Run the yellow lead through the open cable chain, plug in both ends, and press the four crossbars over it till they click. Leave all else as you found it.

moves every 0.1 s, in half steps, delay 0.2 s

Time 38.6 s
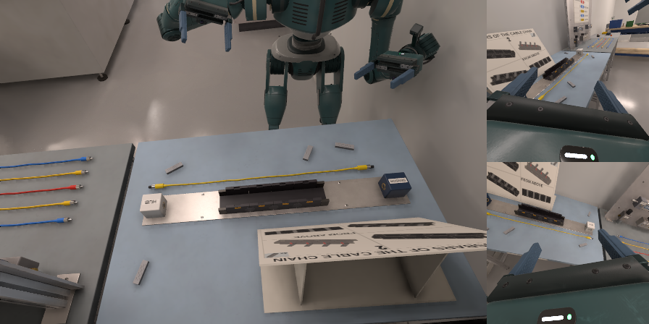C555 R465595411500550414413457475110e421619490 L579625403417506445450533580110e623679482

hold
B501498500
B503494502
B506488504
B510483505
B513478507
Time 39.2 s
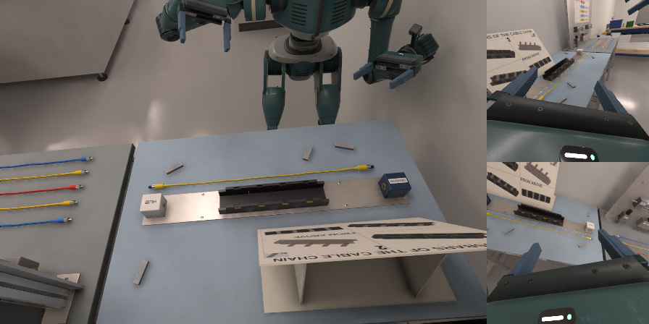C555 R463595409500550414414457474110e418619488 L577625402417506445449533580110e620679481

B515473508
B517469509
B519467510
B520465511
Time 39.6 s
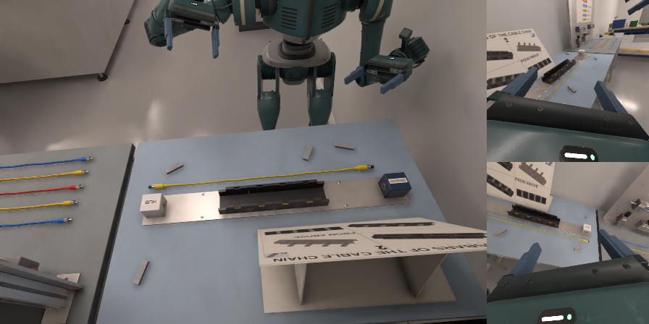C555 R454595401502550414414457472110e407619480 L567625397418506443448533578110e609679477

B520465511
B520466510
B519467510
B518468510
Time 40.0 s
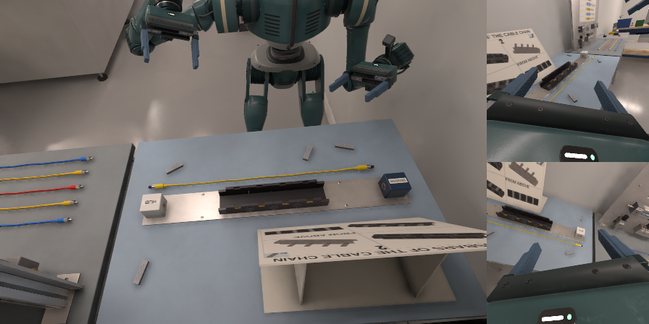C555 R442595390505550414415457469110e393619467 L555625390420506440445533577110e595679471

B516471509
B513476507
B510481506
B508486504
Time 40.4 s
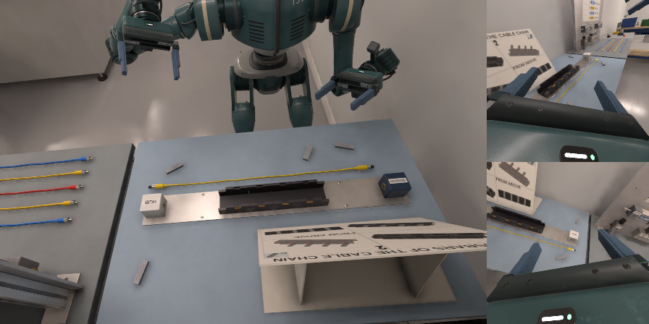C555 R432595381508550414416457467110e381619456 L545625383422507438443533575110e583679465

B505492503
hold
hold
hold
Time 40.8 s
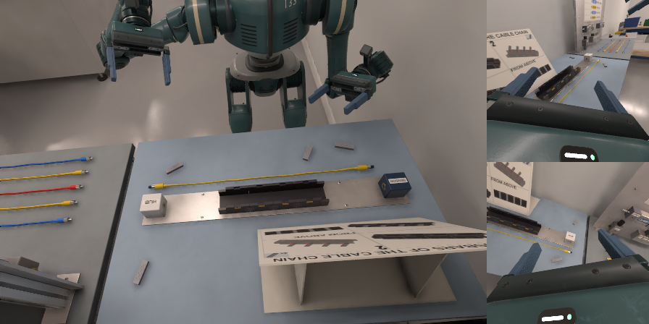C555 R429595377509550414416457466110e377619452 L542625381422507437442533575110e579679464

hold
hold
hold
L499496494496498496500
L499492486491496493500
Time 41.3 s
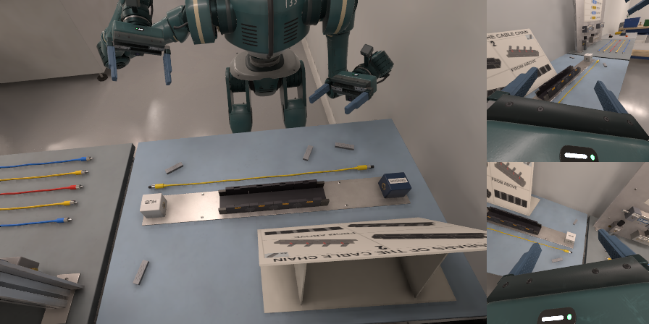C555 R429595378509550414416457466110e377619452 L543625381422506437442533575110e579679464

L498488478485494489500e513496485
L499482472479492486500e518494482
L499476466472490481500e520492476
L496470460465488475500e523488470
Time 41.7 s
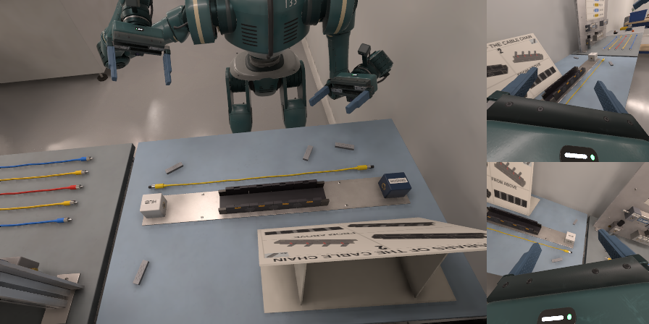C555 R429595378508550414416457466110e377619452 L542622377426505433442545568110e581678460

L494462456459486470500e527486465
L493456452452484465500e530482461
L493448452446480459500e532478457
L490438457439478454500e536474454
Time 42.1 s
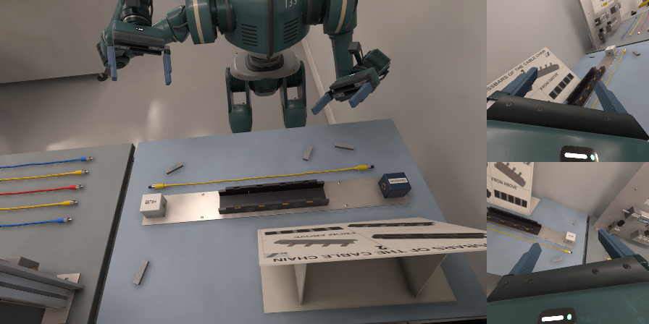C555 R429595378508550414416457466110e377619452 L541614367433499425450575544110e587675453

L486430463431478449500e540468454
L481422470424478443500e542462454
L474418480417476438500e543458451
L467418495413474434500e546452453
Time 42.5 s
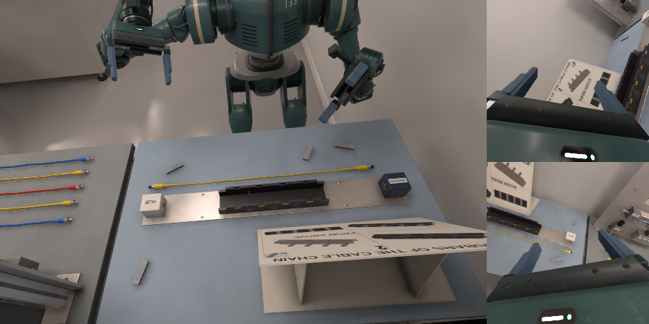C555 R429595378508550414416457466110e377619452 L538599359443482420482598491110e595668442

L457420510407474429500e548446457
L446428527400476423500e548440461
L438446542394476420500e551436465
L431468555387478419500e553430471
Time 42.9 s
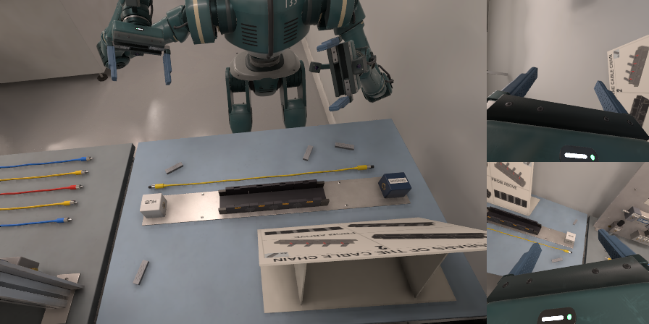C555 R429595378508550414416457466110e377619452 L528583361442458431536563431110e605656432

L424494566385484417500
L423522574383490417500
L426550582386502421500
L432578587394514422500e534422483
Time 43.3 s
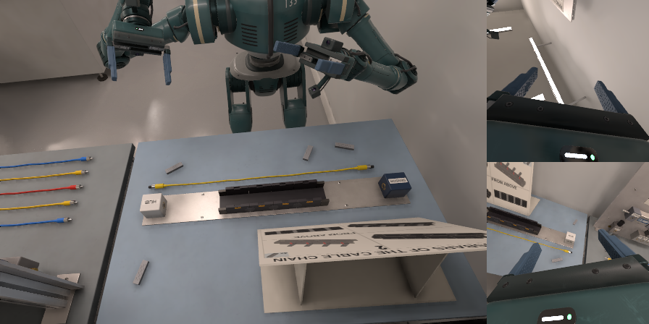C555 R429595378508550414416457466110e377619452 L512581375420453464555462426110e616640426

L441598590406528425500e524422480
L453608589424538427500e511422473
L466610584445540427500e499422468
L483612572458538424500e493424467
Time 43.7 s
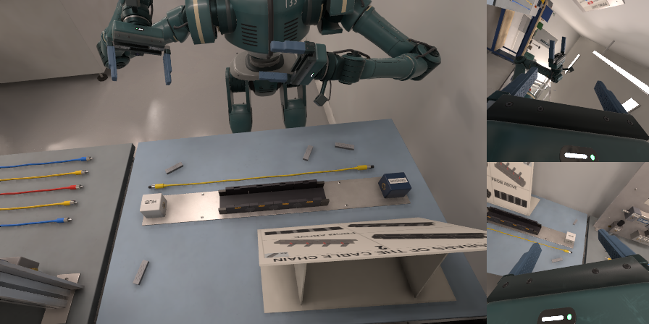C555 R429595378508550414416457466110e377619452 L500598392401485499514407466110e621628423

L503610554468530421500e483422466
L523608530474520420500e477420468
L541600504472508420500e477418474
L558584478470498421500
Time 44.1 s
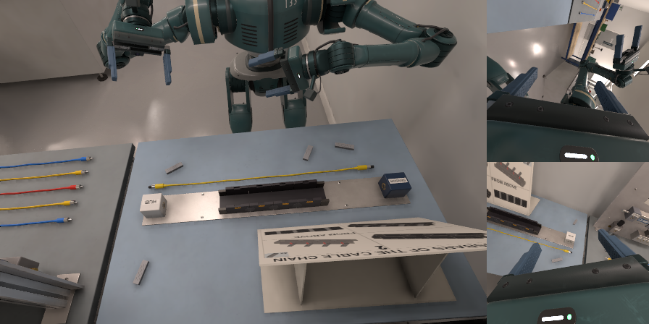C555 R429595378508550414416457466110e377619452 L500625406416551520449414502110e618608415

L574568456466490423500
L586548439463482427500
L592524431459474436500
L593502422456470440500e478424504
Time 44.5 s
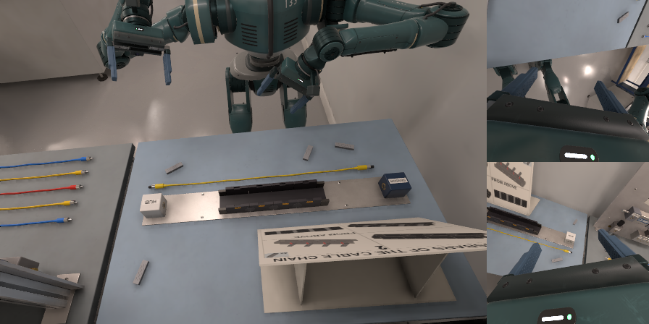C555 R429595378508550414416457466110e377619452 L516641397457590498410458513110e613591412

L591480423454470446500e477424508
L589460425453468452500e479432512
L582448432452468461500e481440514
L572438441455470468500e483446516
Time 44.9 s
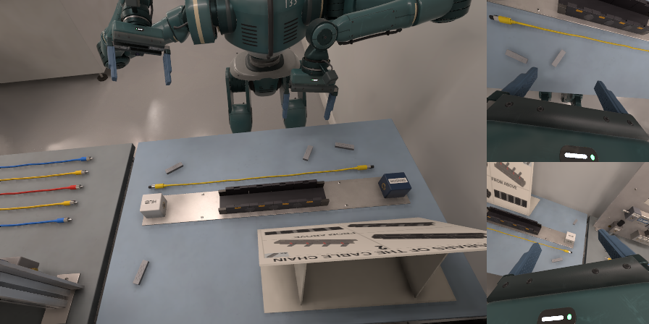C555 R429595378508550414416457466110e377619452 L536637380501592460400500498110e609575414

L565432449455472472500e484450518
L556432460459476476500e483458516
L549434469462480480500e488462517
L540440478466482485500e489468515
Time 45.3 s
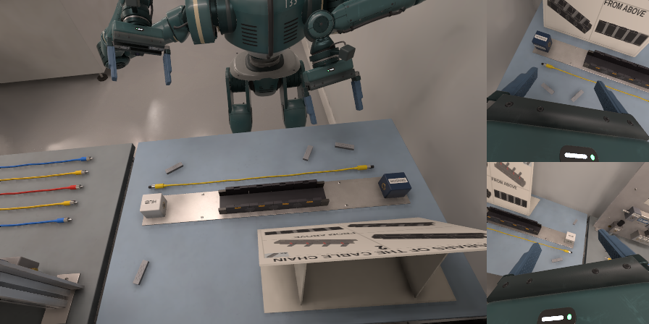C555 R429595378508550414416457466110e377619452 L550625369527573437404515477110e607567417

L533448485471484489500e489474513
L523458488477488490500
L517468492483492494500
L510480497492496497500
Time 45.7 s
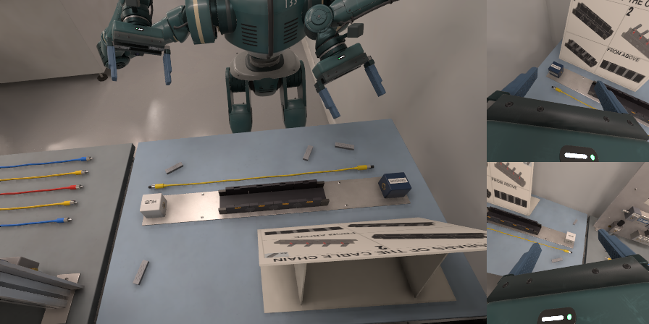C555 R429595378509550414416457466110e377619452 L558611364543551426410517459110e604559421

L504492500496498498500
hold
hold
hold
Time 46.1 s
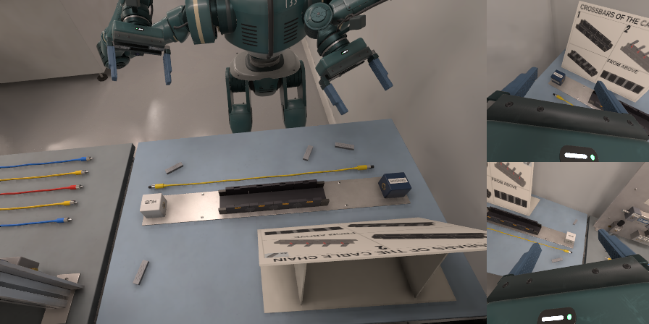C555 R429595378509550414416457466110e377619452 L560608364546547424411517457110e604558421

hold
Re503506494
Re508516481
Re512522475
R500502498500502500460e510516479 L502504498502498500460
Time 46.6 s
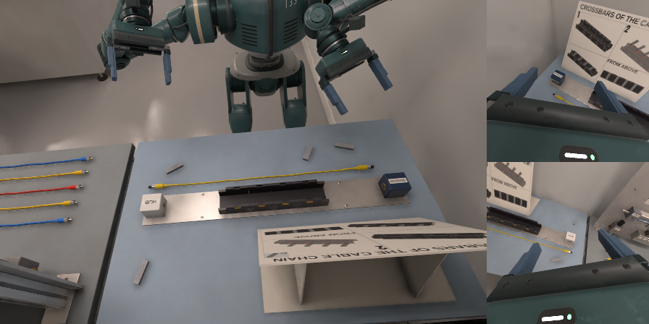C555 R429595378509550414416457466110e378621451 L560608364546547425411517457110e604558421

R499510494502510498460e501498492 L504512498502490502460
R497522488504520496460e496478500 L506526495503482506460
R494530482506528495460e488464505 L509536493505474508460
R494536480505534493460e492458497 L511544493505468508460
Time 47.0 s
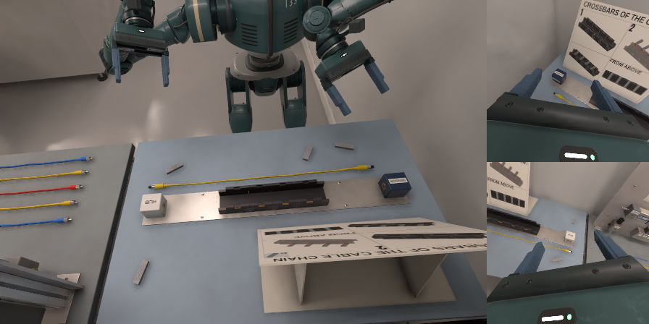C555 R429598376503552414413458472087e379621448 L560611363550549429414516451086e602559419

R492538479505538491464e503478474 L511548493505466510465e467518469
R492538479505536491500e517504450 L509550491505466510500e463510474
R494540479505536491500e521510446 L509548491505464510500e464508477
R496540480505536491500e519502452 L509546493503466512500e472518477
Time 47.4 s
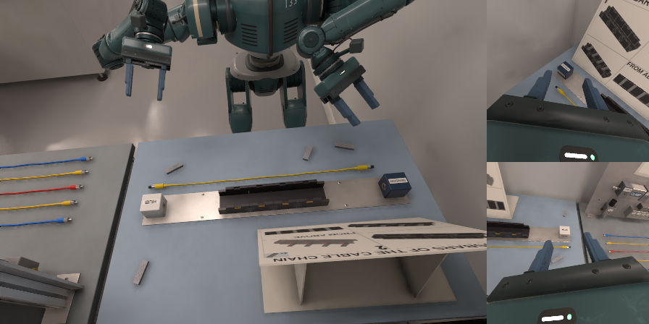C555 R427606372483555418407464495051e379616443 L563621361563555445428513432051e595563413

R496538482503536492500e518498456 L509546493501466512500e480528476
R494538482503536492500e518498460 L509548493501466510500
R494540480503536490500e522498460 L507548493501466510500
R496538480503536490500e518492462 L507546493501466512500
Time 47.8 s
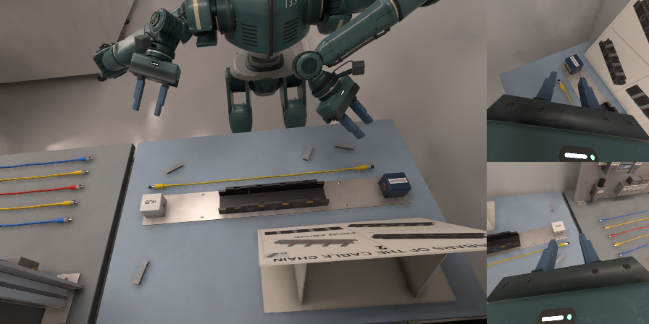C555 R426614368465559427407470520042e384617433 L565632360570561463448509415042e590568407

R496538480501536490500e511474471 L507546493499466512500
R496538482501534492500e506456477 L505546491499466510500
R494540482501536490500e512450475 L505548493499466510500
R494540482499536490500e514456475 L507548491497466510500
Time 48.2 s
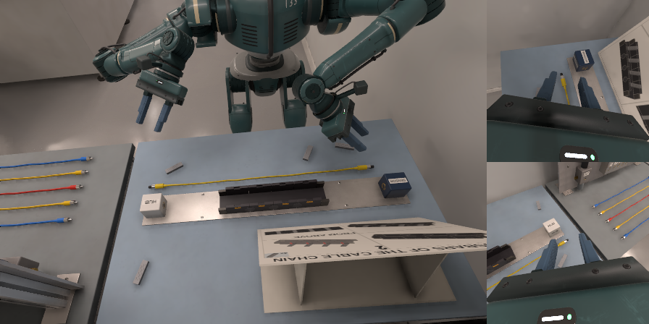C555 R425623364451563439414476544042e387611426 L566642358572567482471505404042e587576403

R496540484499536490500e515462472 L507546491495466511500
R496540484499536490500e519472470 L505544493497468508500
R496538482497536490500e523484468 L503534494497474506500
R498538482497536492500e525488469 L502522496497482506500e496508496
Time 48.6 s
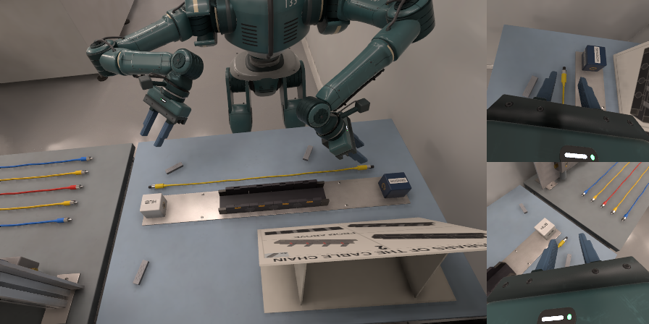C555 R424631360441566454428482567042e390603420 L568652357570571499496502400042e585584400

R498540484497536492500e527492469 L500514498e500510498
R498538484495536490500e527498471 Le502510498
R500538482495536490500e527502473 L500500500500500500500
R500540482495536492500e529498473
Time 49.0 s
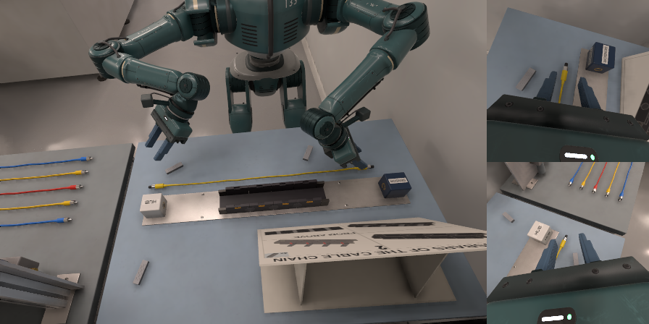C555 R423640356434569469448488585042e396601413 L568655356568573503504500400042e585587399

R500538482493534493500e528490475 Le500500500
R500536484493536493500e528486477
R500538484493536493500e532488475
R500536484493534495500e532484477
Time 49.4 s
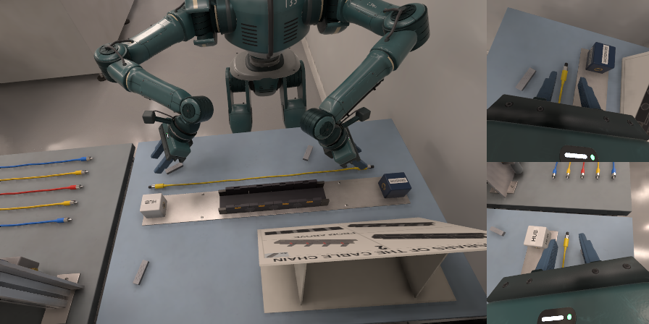C555 R423647353432571483469494595042e401601409 L568655356568573503504500400042e585587399

R501530486494526497500e524486484
R499520490496518496500e521492486 L500502500
R500510496498510498500e511492493
Re506488497
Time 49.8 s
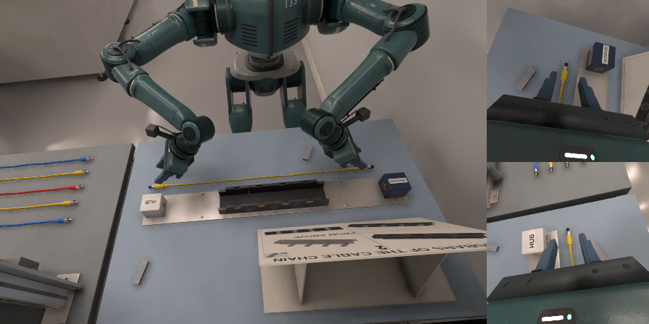C555 R423655349432573496494500600042e409597403 L568655356568573503504500400042e585587399

hold
R500500500500500498500
hold
hold
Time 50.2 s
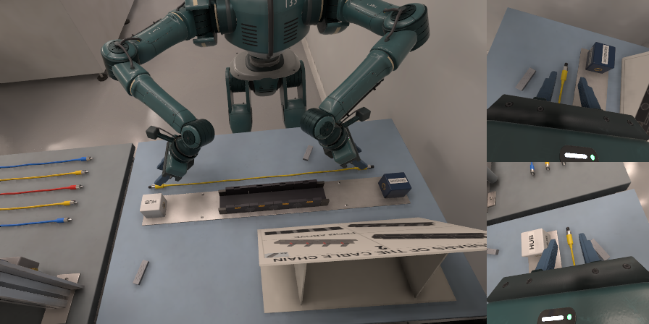C555 R423655349432573496495500600042e409596403 L568655356568573503504500400042e585587399

hold
R494510499500500500483 L506510501500500500483
R488520497 L514520503
R480534498 L527534505
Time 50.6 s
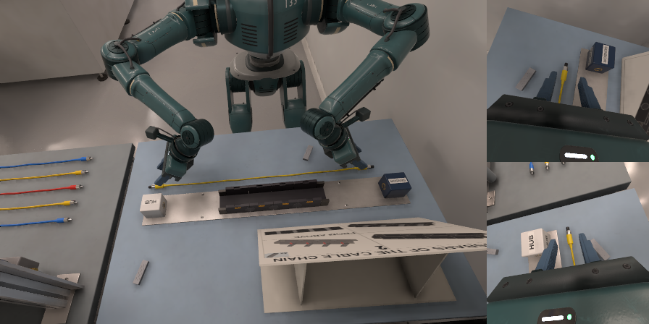C555 R422656349432573496495500600040e409596403 L568656356568573503504500400039e585587399

R476542498 L531542509
R480540498 L525538508
R488532497 L514530503
R494524499 L506524501
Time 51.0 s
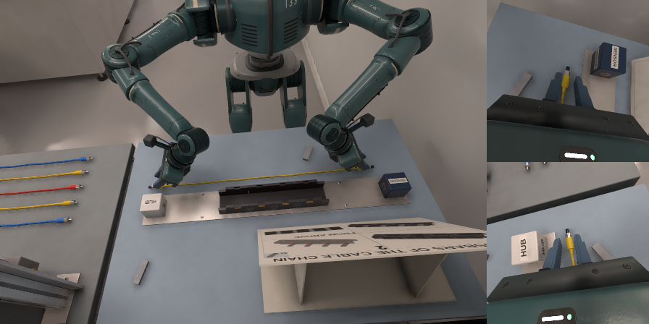C555 R418663349432573497495500600025e408599404 L573663358568573503504500400025e588590399

R498520500 L502520500
L500512500
L500504500
R500500500
